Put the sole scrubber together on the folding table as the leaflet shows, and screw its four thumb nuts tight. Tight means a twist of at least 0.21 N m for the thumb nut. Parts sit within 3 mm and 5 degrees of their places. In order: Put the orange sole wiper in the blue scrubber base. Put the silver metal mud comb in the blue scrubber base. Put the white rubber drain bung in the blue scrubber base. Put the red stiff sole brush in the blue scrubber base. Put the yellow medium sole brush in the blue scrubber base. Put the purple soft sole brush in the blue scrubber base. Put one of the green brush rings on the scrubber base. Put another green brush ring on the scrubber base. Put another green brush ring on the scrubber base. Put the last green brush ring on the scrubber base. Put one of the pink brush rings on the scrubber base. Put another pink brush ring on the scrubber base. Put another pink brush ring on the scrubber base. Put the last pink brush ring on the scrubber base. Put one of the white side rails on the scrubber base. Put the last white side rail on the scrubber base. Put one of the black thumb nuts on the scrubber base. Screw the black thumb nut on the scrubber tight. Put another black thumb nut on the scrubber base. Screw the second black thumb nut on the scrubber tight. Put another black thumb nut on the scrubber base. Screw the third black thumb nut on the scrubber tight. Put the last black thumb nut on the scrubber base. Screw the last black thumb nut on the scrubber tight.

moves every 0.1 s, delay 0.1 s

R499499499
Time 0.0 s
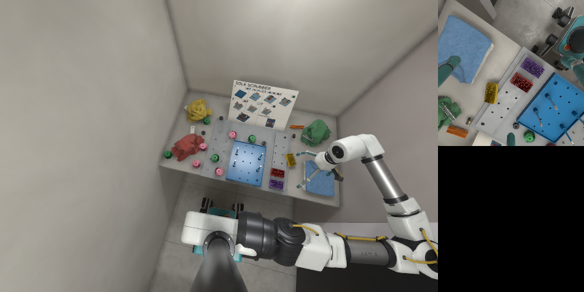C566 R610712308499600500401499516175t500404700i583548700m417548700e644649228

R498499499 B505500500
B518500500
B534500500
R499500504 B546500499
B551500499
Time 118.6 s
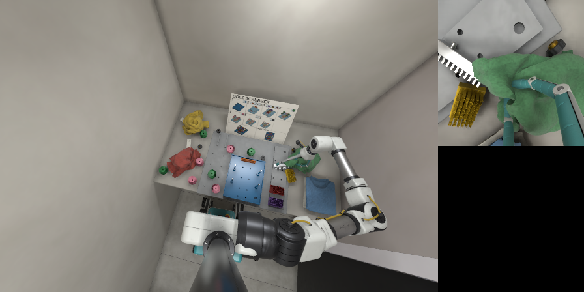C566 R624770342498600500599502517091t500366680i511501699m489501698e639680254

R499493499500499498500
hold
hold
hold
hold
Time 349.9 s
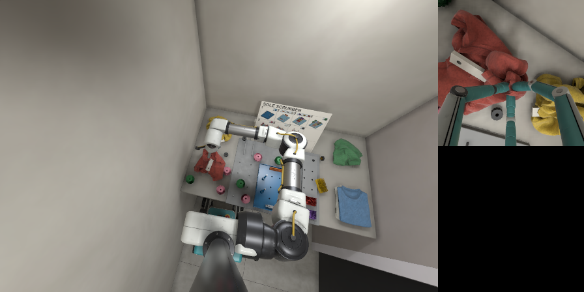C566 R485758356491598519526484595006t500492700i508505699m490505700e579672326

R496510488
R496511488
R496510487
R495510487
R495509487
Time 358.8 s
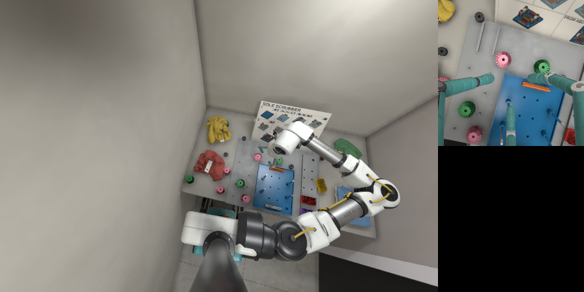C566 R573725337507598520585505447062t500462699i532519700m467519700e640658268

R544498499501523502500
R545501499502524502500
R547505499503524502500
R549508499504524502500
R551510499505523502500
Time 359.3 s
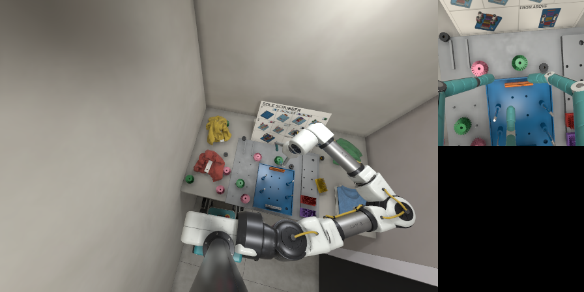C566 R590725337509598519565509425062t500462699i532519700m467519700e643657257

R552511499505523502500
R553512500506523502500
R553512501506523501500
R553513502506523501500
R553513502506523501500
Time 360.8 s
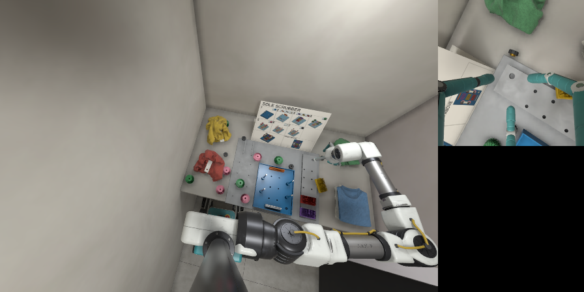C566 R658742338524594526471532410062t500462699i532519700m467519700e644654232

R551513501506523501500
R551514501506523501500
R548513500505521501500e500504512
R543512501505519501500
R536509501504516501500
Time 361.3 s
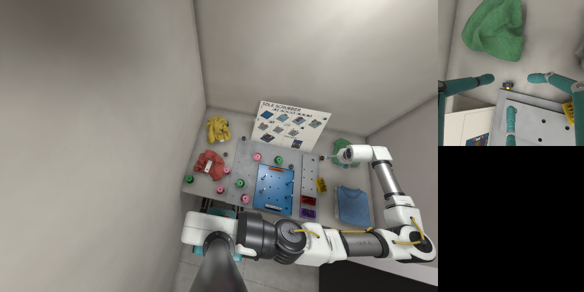C566 R679749338529593524444537426062t500462699i532519700m467519700e644656236

R530508500504514500500
R523505500503511500500
R517503500502508500500
R510501500501505500500
hold
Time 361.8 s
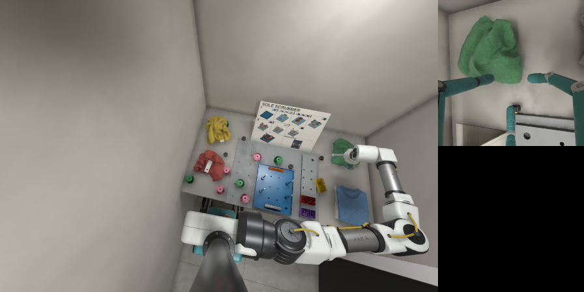C566 R690753339532592523432539438062t500462699i532519700m467519700e644658239

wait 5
R498498500
hold
hold
R500503501
R502509503
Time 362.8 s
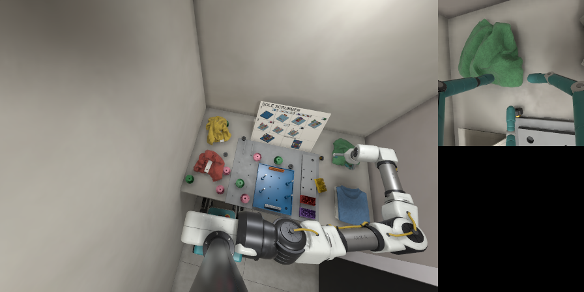C566 R691753339533592522431539439062t500462699i532519700m467519700e644659240

R504516505
R507522507e498509518
R509526509
R509529510
R509530509
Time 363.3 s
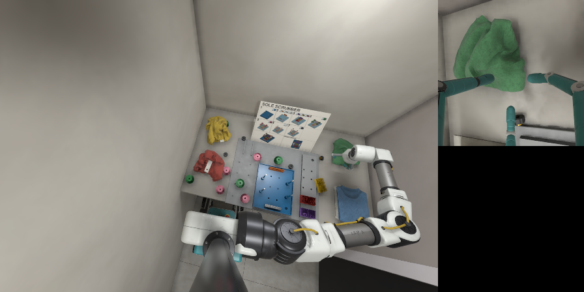C566 R695762342532592522431539439062t500462699i532519700m467519700e643662247

R508528508
R507524507
R506520505
R505515504
R503510502
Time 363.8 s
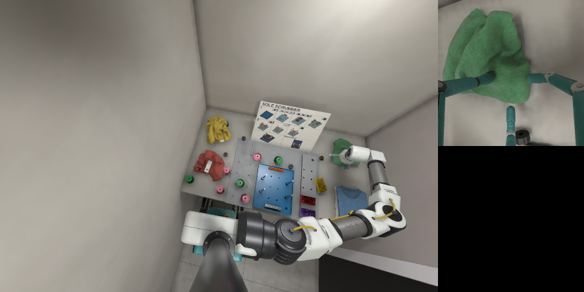C566 R698772345532592522431539439062t500462699i532519700m467519700e642667253

R502505501
hold
hold
R498499499
hold
hold
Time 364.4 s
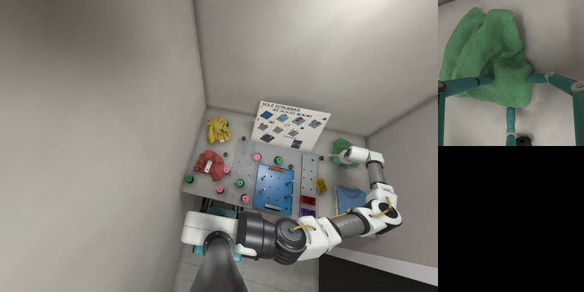C566 R699775346533592523431539439062t500462699i532519700m467519700e641669255

Rt500505500i495497500m505497500
Rt500511500i490494500m510495500
Rt500512500i490494500m511494500
Rt500512500i489494500m511494500
Rt500512500i489494500m511494500
Rt500512500i489494500m511494500
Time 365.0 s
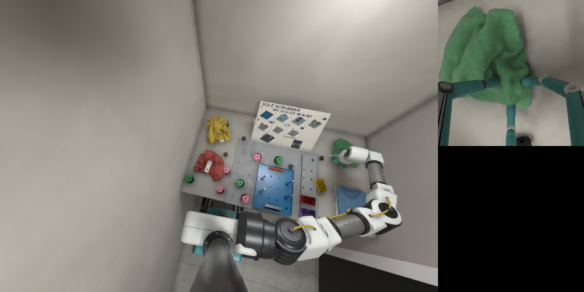C566 R699775346533592523431539439037t500475699i522512700m478513700e641669255

Rt500504499i495497498m506497498
Rt500512496i485491494m516491494
Rt500519493i476486489m524486489
Rt500520493i476486490m524486490
hold
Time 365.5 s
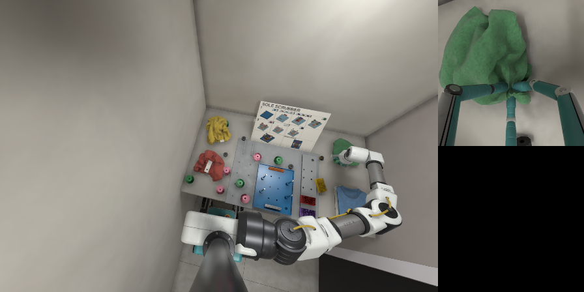C566 R699775346533592522431539439004t500491697i507504697m494503697e641669255

hold
Ri479489491
Rt500515495
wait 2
Ri480489491m519489491
Rt500514495i481489492m518490492
Rt500513496i483490493m517491493
Rt500512496i483491493m516491493
Ri484491494m515491494
Rt500510497i486492495m513492495
Rt500508497i488493495m511494495
Rt500507498i490494496m510495496
Rt500506498i492496497m507496497
Rt500504499i494497498m505497498
Rt500503500i495498499m504498499
Rt500502500i496498499m503498499
Ri497498499m503499499
Rm502499500
R498497499t500501500i499499500m501500500
R499494499i499500500
R499489500t500500501m501500500
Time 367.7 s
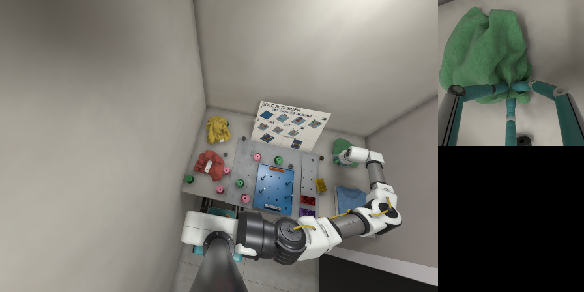C566 R699774346533592522431539439006t500490699i508505699m492504699e641669255

R500484500
R501480501i499499500
R502476501t500501499
R503474501
R502472501
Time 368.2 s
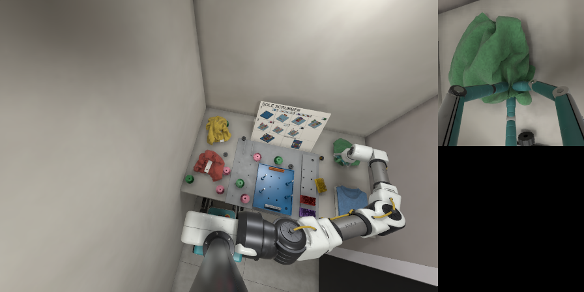C566 R700768346533592522431539439006t500490699i508505699m492505699e641667254

R502472501
R502472501
R503471501
R502471500
R502471500
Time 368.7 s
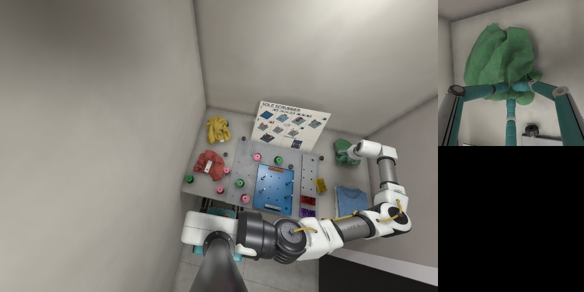C566 R702758347533592523431539439006t500490699i508505699m493504699e642664252

R501471501
R502471501
R502470502
R502471500
R502471500
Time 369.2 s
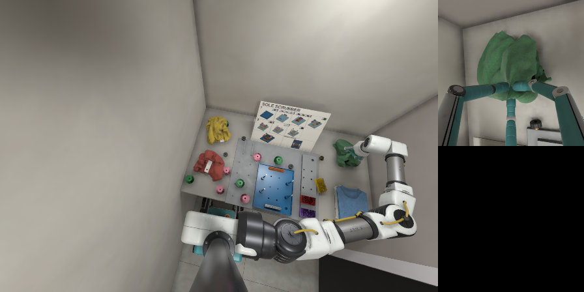C566 R703746348533592523431539439006t500490699i508505699m493505699e643660251

R502471500
R502473501
R502475501
R501479500
R501482500
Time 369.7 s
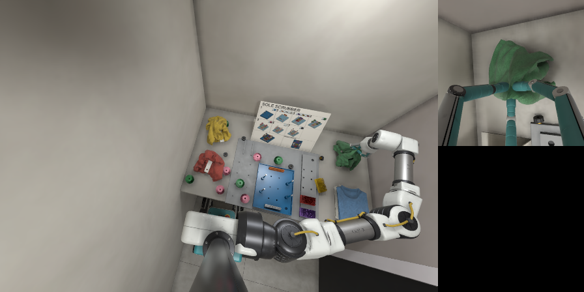C566 R705737348533592523431539439006t500490699i508505699m493505699e643658250

R500486500
R500489500
hold
hold
hold
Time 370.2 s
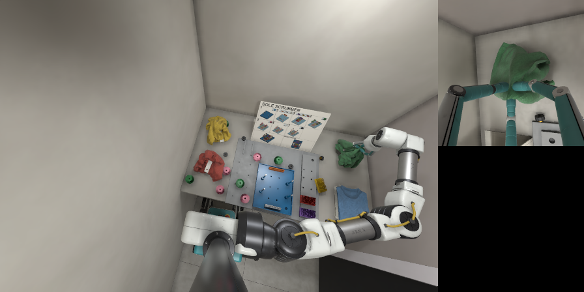C566 R705732349533592522431539439006t500490699i508505699m493505699e643657251

R498497499
hold
hold
hold
hold
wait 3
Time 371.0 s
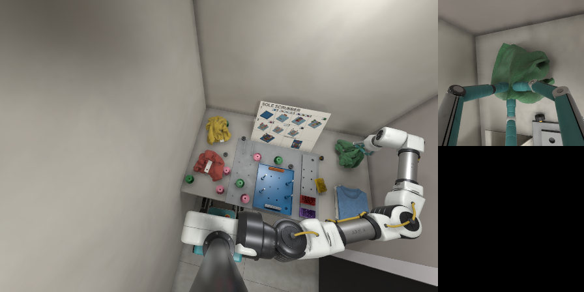C566 R705732349533592522431539439006t500490699i508505699m493505699e643657251

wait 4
R498495499
R497491498
R497486497
R497483495
R498480495
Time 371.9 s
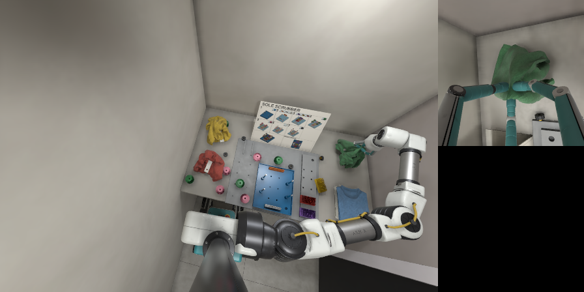C566 R705729348533592523431540439006t500490699i508505699m493505699e643656250

R497478494
R497476495
R497475495
R496476494
R495476493
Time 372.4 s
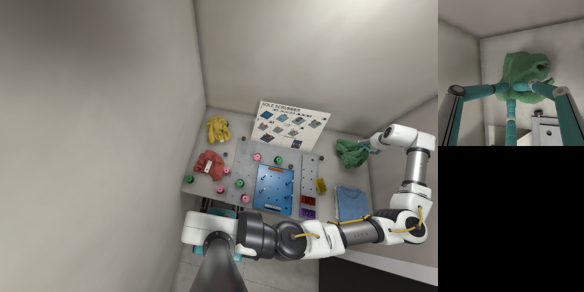C566 R705721346533592523431539439006t500490699i508505699m493505699e643654247

R493477492
R492478491
R491479490
R491479489
R492480489
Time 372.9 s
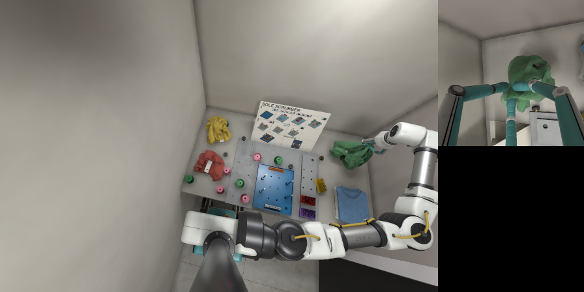C566 R702713343533592523431540439006t500490699i508505699m493505699e644652243

R492482489
R493485490
R494488492
R495490493
R496492495
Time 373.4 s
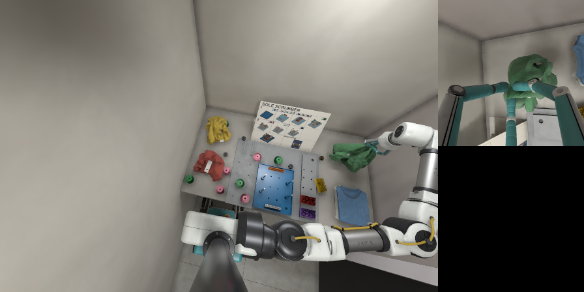C566 R700707340533592523431539439006t500490699i508505699m493505699e644651240

R497494496
hold
hold
hold
R499497499
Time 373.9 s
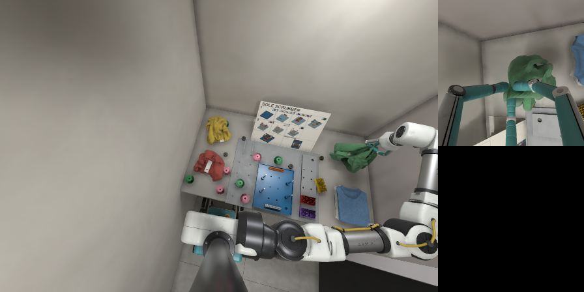C566 R700706339533592522431539439006t500490699i508505699m493505699e644651239

hold
hold
R498498499
hold
hold
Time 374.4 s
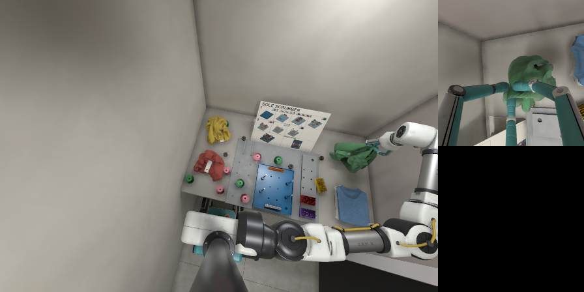C566 R700706339533592523431539439006t500490699i508505699m493505699e644651239

hold
hold
hold
hold
hold
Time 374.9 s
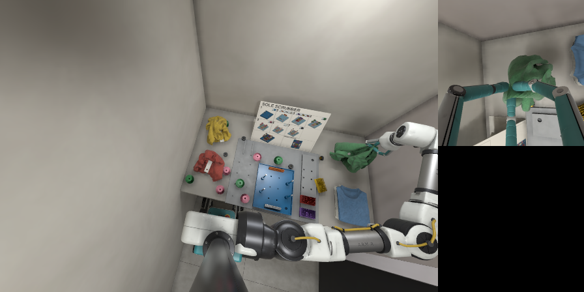C566 R700706339533592522431539439006t500490699i508505699m493505699e644651239

hold
hold
R497498499 B500499500
R496498500 B500498500
R495498500 B500496500
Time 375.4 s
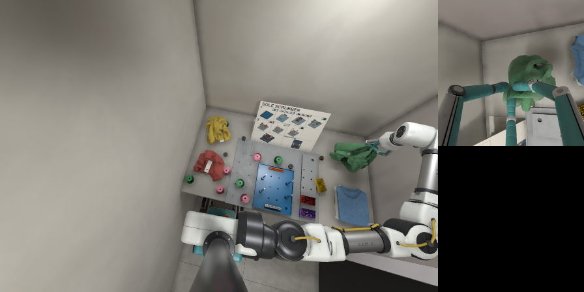C566 R700706339533592522431539439006t500490699i508505699m493505699e644651239

R494499501 B499495500
R492499501 B499494500
R491499501 B499493500
R488498502 B499491500
R487498503 B499490500
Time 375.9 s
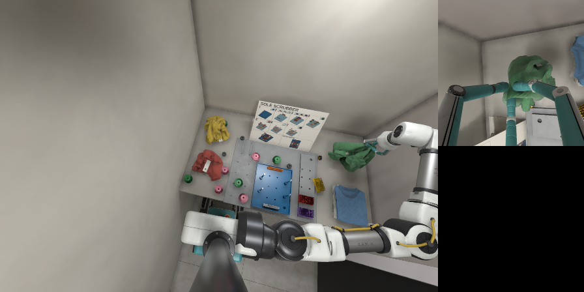C566 R698706340533592522431539439006t500490699i508505699m493505699e644651239

R486498503 B499489500
R485498503 B498489500
R483498504 B498488500
R481497504 B498486500
R480497504 B499485500
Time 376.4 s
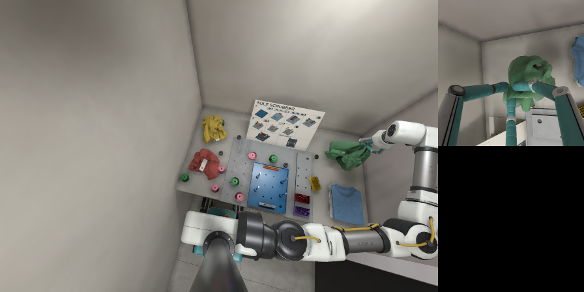C566 R692706342533592523431540439006t500490699i508505699m493505699e645651239

R480498505 B498485500
R480499504 B498484500
R478498505 B498484500
R478498505 B498483500
R478499506 B498483500
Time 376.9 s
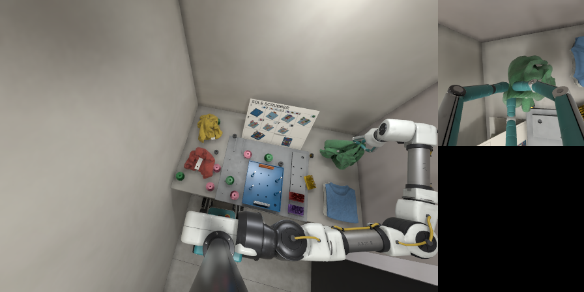C566 R685706344533592523431540439006t500490699i508505699m493505699e644651240

R477498505 B498483500
R477498505 B498483500
R476498505 B498482500
R476498506 B498482500
R478499505 B498483500
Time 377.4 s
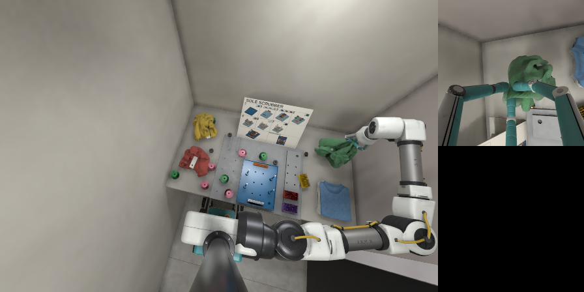C566 R675706347533592523431540439006t500490699i508505699m493505699e644652242

R478498505e500497505 B498484500
R478498505 B498484500
R478497505 B498484500
R479498505 B498485500
R481498505 B498486500
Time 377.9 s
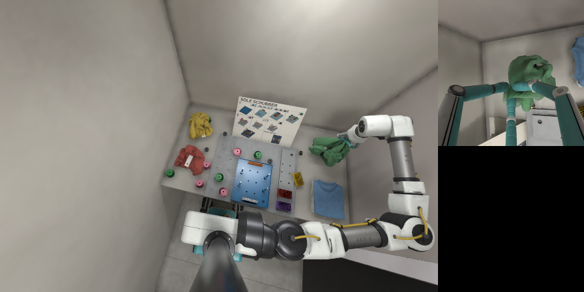C566 R667707349533592522431539439006t500490699i508505699m493505699e644652245

R481498504 B498486500
R482498504 B498487500
R484498503 B499488500
R485498503 B499490500
R486498503 B499491499
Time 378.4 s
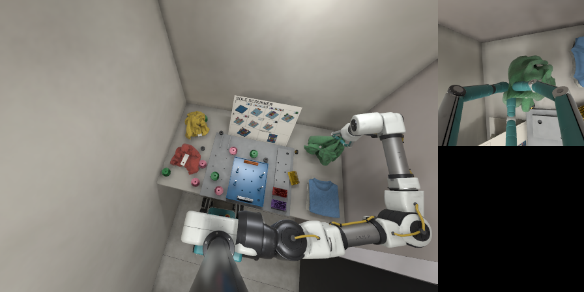C566 R660707351533592522431539439006t500490699i508505699m493505699e644652247

R487498502 B499492500
R488498501 B499493500
R490498502 B499494500
R492498501 B499495500
R494498500 B500496500
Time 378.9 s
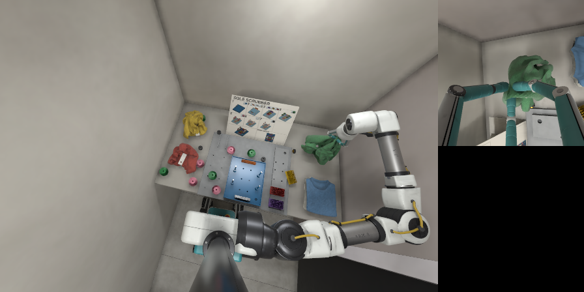C566 R656707352533592523431539439006t500490699i508505699m493505699e644653249

hold
hold
hold
hold
R498498499
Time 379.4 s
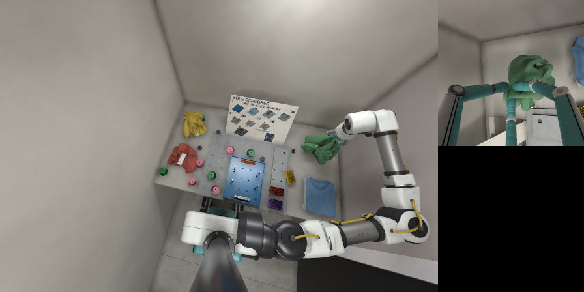C566 R656707352533592522431539439006t500490699i508505699m493505699e643653249

hold
hold
hold
hold
hold
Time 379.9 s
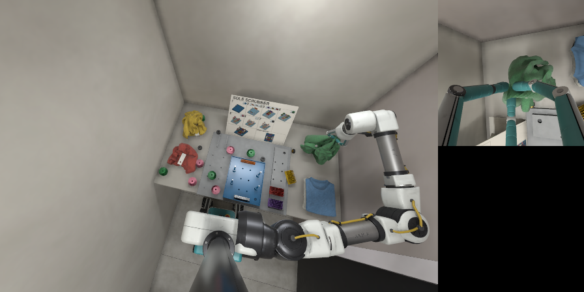C566 R656707352533592522431539439006t500490699i508505699m493505699e644653249

hold
hold
hold
hold
R500501499
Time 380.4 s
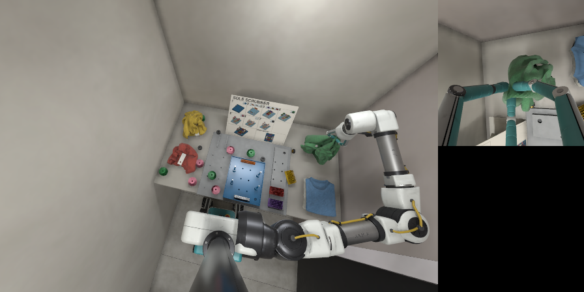C566 R656707352533592522431539439006t500490699i508505699m493505699e644653249

R501505499
R502510500
R503513501
R504516501
R504518501
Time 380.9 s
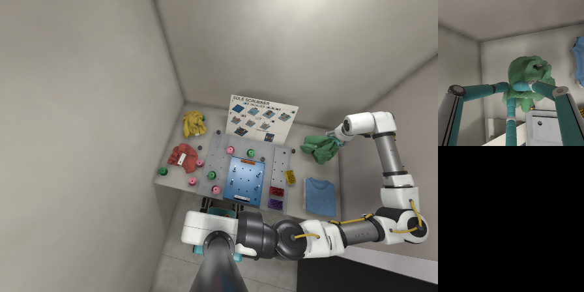C566 R657711353533592522431539439006t500490699i508505699m493505699e644653249

R505519500
R505520500
R506519500
R506519501
R507519502501499499500
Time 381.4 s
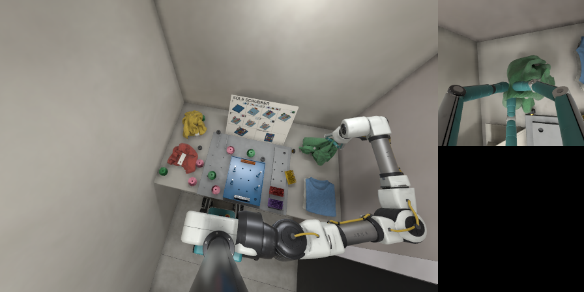C566 R660720353533592522431539439006t500490699i508505699m493505699e644655249

R507518504501498499500
R507518506501497499500
R508518507501497500500
R509517507501496500500
R510517506
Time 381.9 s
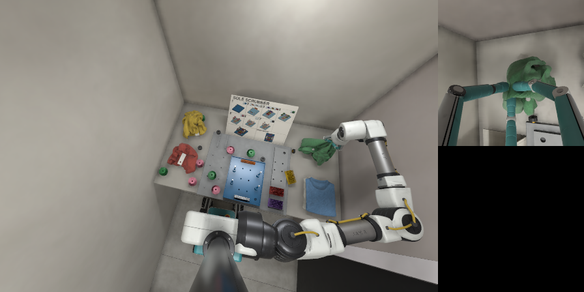C566 R664728356532591524433540437006t500490699i508505699m493505699e643657249

R510517506500496499500
R509516507500496499500
R509516508500496499500
R510517507501496500500
R510517507501496500500
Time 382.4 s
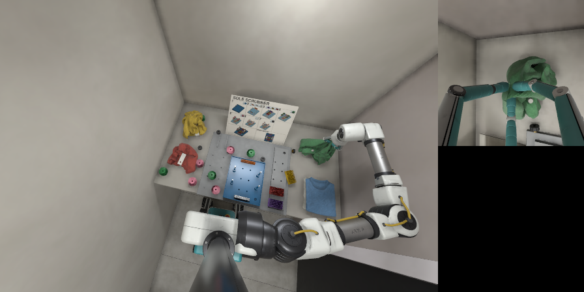C566 R668735359532591526437540434006t500490699i508505699m493505699e643659251

R510517507
R509517508501497499500
R509517508501496499500
R509516506
R508514505500497499500
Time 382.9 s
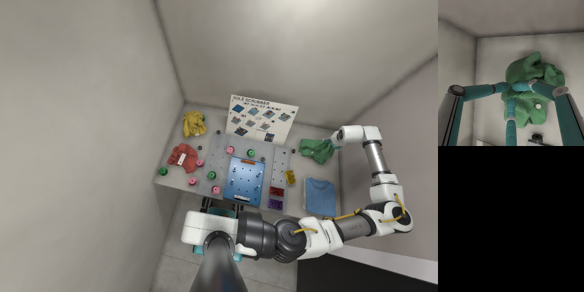C566 R673743363530591528440541431006t500490699i508505699m493505699e642662254

R506512505500497500500
R504509505
R503506503501498500500
R502504501
hold
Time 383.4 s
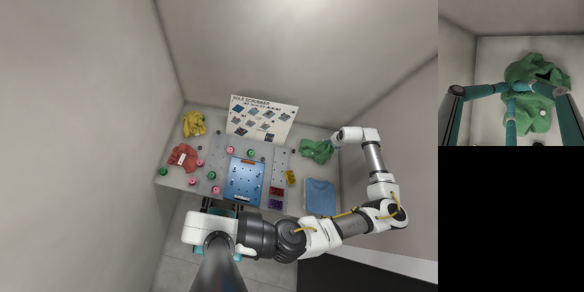C566 R675748365529591529443541429005t500490699i508505699m493505699e642664256

hold
R499499500
hold
hold
hold
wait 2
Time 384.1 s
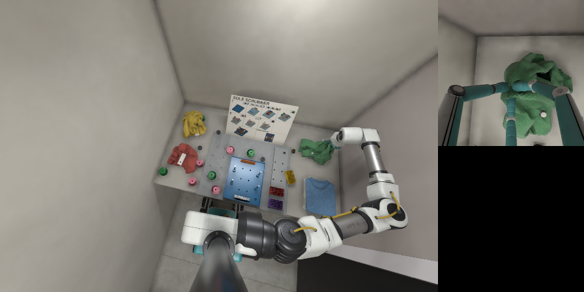C566 R675748365530591530443542429005t500490699i508505699m493505699e642664256

hold
hold
hold
hold
hold
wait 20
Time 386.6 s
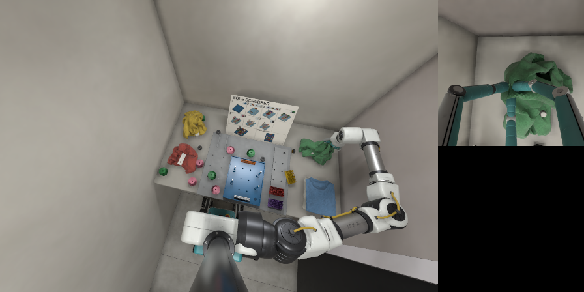C566 R675748365530591530443542429005t500490699i508505699m493505699e642664256

hold
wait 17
R500500500
R501502501
R503506502
R505509503
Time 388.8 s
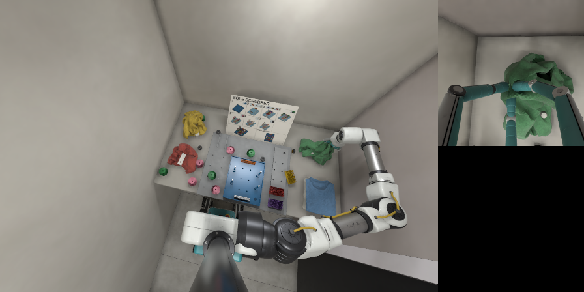C566 R676749366530591530443542429005t500490699i508505699m493505699e641664257

R506511505
R507512506
R508513506
R509513506
R509514505
